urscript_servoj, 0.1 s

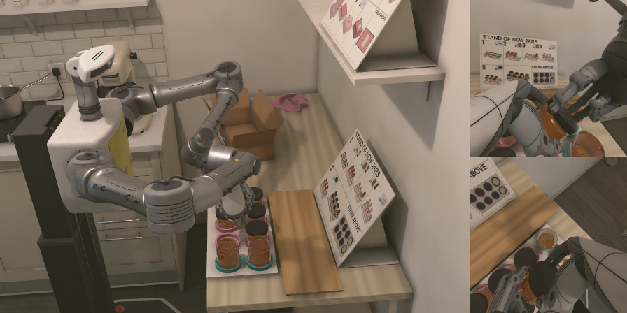R joints 90 69 -87 118 -83 67 -38, 484 -122 179, -8 70 -70, 25 -67 -70, 66, tips 12 12 134, 26 93 135, 7 94 135, -11 47 60. L joints 92 37 -86 129 -146 71 -32, 480 -95 153, 8 -64 -76, -99 -13 0, 62, tips 12 -11 134, 25 -89 136, 7 -89 135, -11 -46 61. Torso joints 717. Base. Camera 539 -1391 1101, -3 86 -50, 100 1 -5
servoj([1.5631, 1.2118, -1.5152, 2.0648, -1.4402, 1.1620, -0.6698]) # right
rq_move(94) # right
set_thumb([0.012, 0.012, 0.134]) # right
set_index([0.026, 0.093, 0.135]) # right
set_middle([0.007, 0.094, 0.135]) # right
set_ring([-0.011, 0.047, 0.060]) # right
servoj([1.6140, 0.6402, -1.5081, 2.2539, -2.5528, 1.2458, -0.5543]) # left
rq_move(102) # left
set_thumb([0.012, -0.011, 0.134]) # left
set_index([0.025, -0.089, 0.136]) # left
set_middle([0.007, -0.089, 0.135]) # left
set_ring([-0.011, -0.046, 0.061]) # left
set_torso([0.717])
set_base([0.000, 0.000, 0.0000])

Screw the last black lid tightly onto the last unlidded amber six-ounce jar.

servoj([1.5682, 1.1368, -1.5549, 1.9051, -1.1755, 1.3061, -0.4890]) # right
rq_move(129) # right
set_thumb([0.012, 0.050, 0.125]) # right
set_index([0.024, 0.074, 0.134]) # right
set_middle([0.007, 0.075, 0.132]) # right
servoj([1.6146, 0.6395, -1.5071, 2.2543, -2.5532, 1.2476, -0.5533]) # left
rq_move(137) # left
set_thumb([0.014, -0.051, 0.125]) # left
set_index([0.024, -0.070, 0.133]) # left
set_middle([0.006, -0.069, 0.130]) # left
set_ring([-0.011, -0.047, 0.061]) # left
